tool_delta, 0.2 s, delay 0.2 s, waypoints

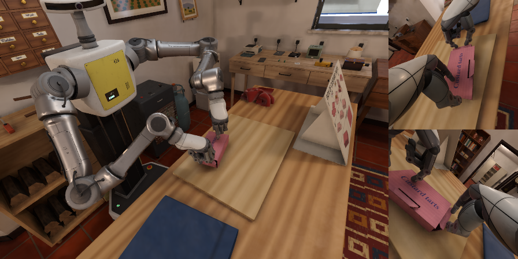R -1 520 479, 23 97 -5, 95 -23 -21, 12, tips 15 30 133, 17 69 133, 7 47 75, -11 43 68. L 54 504 631, -2 99 11, -19 -12 98, 26, tips 14 -21 134, 16 -80 135, 6 -47 80, -11 -44 72. Base. Camera 581, -5 61 79, 100 8 0

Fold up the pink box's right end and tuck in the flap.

R502501502501499505509t499495501i500507502m500501496r500501497 L500501508498501500502t500500500i500494501m500500500r500500500 B500501500
